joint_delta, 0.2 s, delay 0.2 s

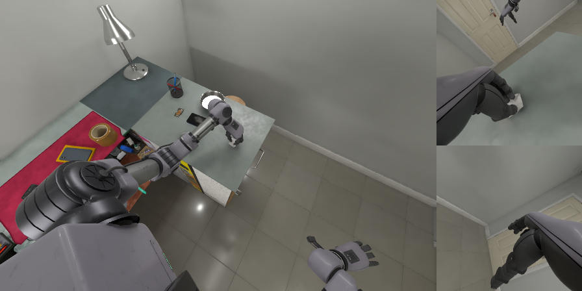R joints 0 15 100 150 50 -154, 534 -364 217, 26 -48 -84, 89 -21 40, 96, tips 15 -12 123, 26 105 124, 5 106 125, -16 106 122, -40 102 103. L joints 19 20 85 55 -90 -66, 510 303 220, 0 -2 -100, -36 93 -1, 12, tips 15 -34 124, 22 -60 125, 5 -60 126, -11 -40 66, -27 -38 60. Torso joints 575. Base. Camera 199 48 967, 28 34 -90, 78 -63 0

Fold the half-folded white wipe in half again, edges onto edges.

R499501501501500500500t500500500i500500500m500500500r500500500 L500495487494509490500t500500500i500501501m500500500r500500500l500499500 B500500500
